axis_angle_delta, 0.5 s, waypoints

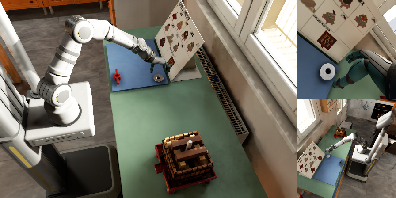R 553 199 97, 3 0 -100, 99 -14 3, 71, tips 13 -2 105, 18 81 105, 3 81 106. Base. Camera 289 -677 987, 14 61 -78, 98 -22 1

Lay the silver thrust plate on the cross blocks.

position: 0.3 1.9 -6.2; rotation: -0.03 0.25 0.97 5.9; gripper: 7.1; thumb: 0.0 0.0 0.0; index: 0.0 0.0 0.1; middle: 0.0 0.0 0.0
base: 0.0 0.0 0.0
